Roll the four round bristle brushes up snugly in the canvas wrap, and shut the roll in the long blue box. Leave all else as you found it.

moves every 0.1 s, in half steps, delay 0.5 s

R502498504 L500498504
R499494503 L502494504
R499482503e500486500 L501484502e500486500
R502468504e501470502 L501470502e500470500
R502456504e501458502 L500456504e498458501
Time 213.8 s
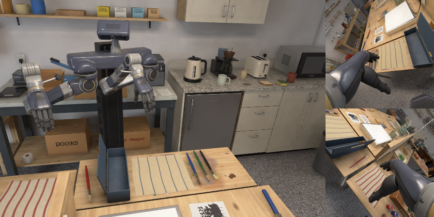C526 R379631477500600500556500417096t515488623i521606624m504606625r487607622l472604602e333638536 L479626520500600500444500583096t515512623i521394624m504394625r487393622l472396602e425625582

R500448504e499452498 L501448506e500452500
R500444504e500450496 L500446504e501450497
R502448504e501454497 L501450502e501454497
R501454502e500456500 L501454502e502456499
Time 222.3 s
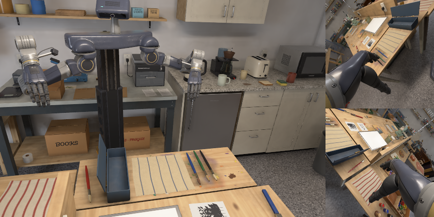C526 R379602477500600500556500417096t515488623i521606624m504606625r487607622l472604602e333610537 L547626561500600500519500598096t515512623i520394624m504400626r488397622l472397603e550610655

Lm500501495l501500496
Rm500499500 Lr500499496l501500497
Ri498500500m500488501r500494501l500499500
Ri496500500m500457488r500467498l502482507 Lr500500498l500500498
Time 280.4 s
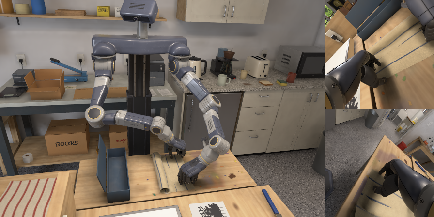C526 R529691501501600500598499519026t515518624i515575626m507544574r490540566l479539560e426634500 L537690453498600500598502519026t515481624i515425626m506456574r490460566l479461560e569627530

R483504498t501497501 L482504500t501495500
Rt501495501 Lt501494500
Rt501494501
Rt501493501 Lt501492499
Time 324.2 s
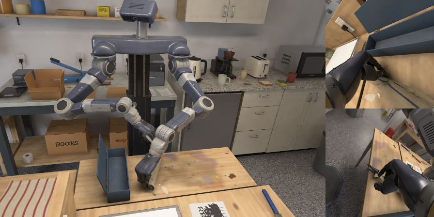C526 R488672505500600500599500488012t515528624i515566626m506544574r490540566l479539559e385632514 L487687450500600500571500571000t515461625i517448626m506456569r490460561l479460555e559627524

Lm500499498r500499498
Ll500499499
Lm500499499r499499499
Lr499498499
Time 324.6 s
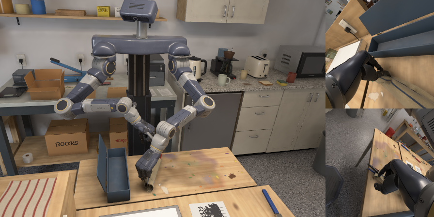C526 R488672505500600500599500488012t515528624i515566626m506544574r490540566l479539559e385632514 L487682450500600500571500571000t515461625i516448626m506456565r490459558l479460552e560626524

hold
L499498503
hold
hold
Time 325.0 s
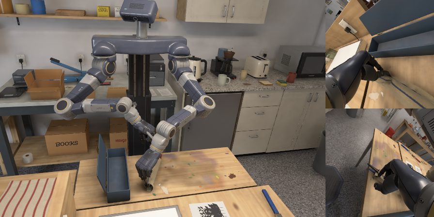C526 R488672505500600500599500488012t515528624i515566626m506544574r490540566l479539559e385632514 L487682450500600500571500571000t515461625i516448626m506456563r490458556l478459551e560626524

hold
hold
hold
hold
hold
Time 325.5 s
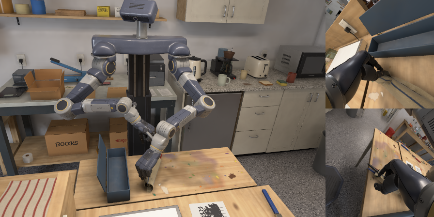C526 R488672505500600500599500488012t515528624i515566626m506544574r490540566l479539559e385632514 L487682450500600500571500571000t515461625i516448626m506455563r490457556l478458551e560626524

hold
hold
hold
hold
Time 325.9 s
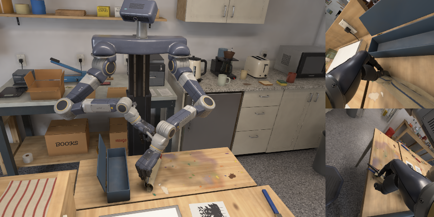C526 R488672505500600500599500488012t515528624i515566626m506544574r490540566l479539559e385632514 L487682450500600500571500571000t515461625i516448626m506455563r490457556l478458551e560626524

hold
hold
hold
hold
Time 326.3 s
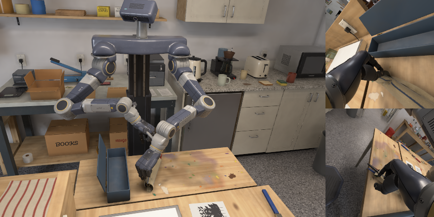C526 R488672505500600500599500488012t515528624i515566626m506544574r490540566l479539559e385632514 L487682450500600500571500571000t515461625i516448626m506455563r490457556l478458551e560626524

hold
R500494487 L504486507500508500500
R501490472 L507474512500516500500
R500488466 L508470511498520501500
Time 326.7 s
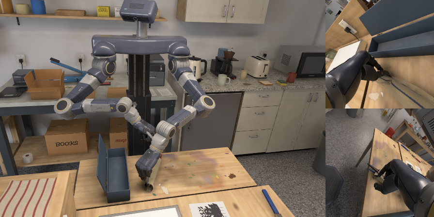C526 R488672505500600500599500488012t515528624i515566626m506544574r490540566l479539559e385632514 L487682450500600500571500571000t515461625i516448626m506455563r490457556l478458551e560626524

R498488467 L508470511500520500500
R498488467 L508468511500518500500
R499488469 L507470512500518500500e510484497
R500492482 L507470514500520500500e509484495
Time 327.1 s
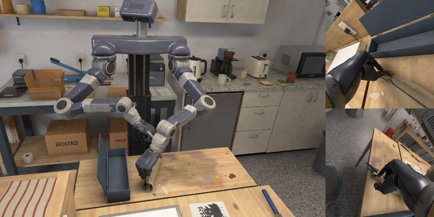C526 R488671503500600500599500488012t515528624i515566626m506544574r490540566l479539559e385632514 L487680451500600500574500568000t515461625i516448626m506455563r490457556l478458551e561626524

L508472511500518500500e507486496
L505482509501510502500
hold
hold
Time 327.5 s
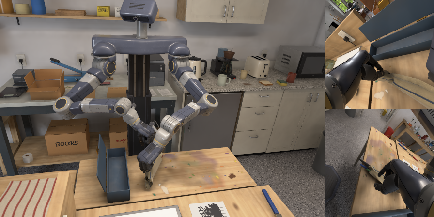C526 R487669495500600500599500488012t515528624i515566626m506544574r490540566l479539559e386629511 L489674453500600500583500556000t515461625i516448626m506455563r490457556l478458551e563624524

hold
hold
L522502495500494500500
L544506488500486500500
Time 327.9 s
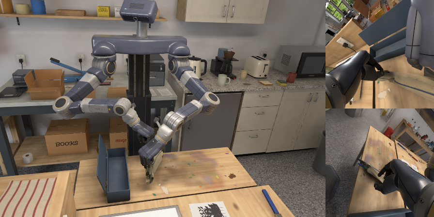C526 R487668494500600500599500488012t515528624i515566626m506544574r490540566l479539559e386628510 L490669455499600500588501548000t515461625i516448626m506455563r490457556l478458551e565621524

L553506485500484500500
L553506488500484500500
L553506488500482500500
L553506490499480498500e520500517
L555504493499478498500e524498519
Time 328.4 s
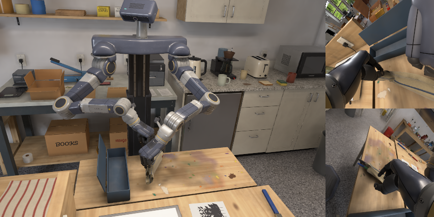C526 R487668494500600500599500488012t515528624i515566626m506544574r490540566l479539559e386628510 L493670454500600500586500551000t515461625i516448626m506455563r490457556l478458551e567622525

L558504499500476500500e524502524
L561504504500474500500e527506529
L562502510500472500500e527506533
L562502515500470500500e527508538
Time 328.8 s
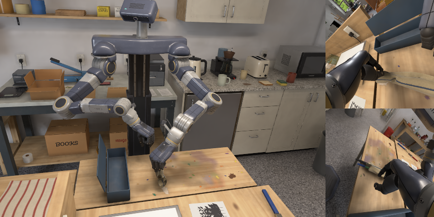C526 R487668494500600500599500488012t515528624i515566626m506544574r490540566l479539559e386628510 L503672451499600500580501560000t515461625i516448626m506455563r490457556l478458551e570623528

L564500518500468500500e526508541
L563502521500466500500e525510543
L562500524499468498500
L561500526501470497500
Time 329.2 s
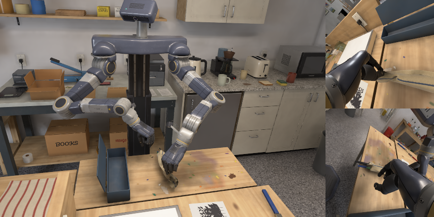C526 R487668494500600500599500488012t515528624i515566626m506544574r490540566l479539559e386628510 L516673450500600500568500573000t514461625i516448626m506455563r490457556l478458551e576623534

R503498501500504500500 L562502528502472499500
R515498499500518500500 L561502529500474500500
R530498498500530500500 L559502530500476500500e514508544
R537500497499536498500 L558500533500480500500e514504544
